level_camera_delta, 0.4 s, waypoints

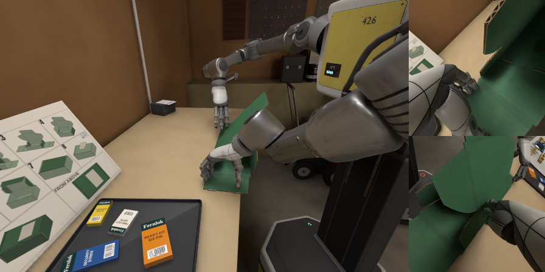R 75 335 915, 1 96 29, -2 29 -96, 34, tips 31 105 101, 29 149 111, 5 161 116, -19 156 105. L 44 396 510, -1 100 1, 86 2 -52, 84, tips 10 -1 134, 25 -101 136, 6 -102 135, -11 -101 132. Camera 1263, -2 43 90, 100 4 0

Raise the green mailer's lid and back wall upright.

R469501526494497500501t500500500i500502498m500504494 L500511500501499500485t501490501i500500500m499499501r500500500
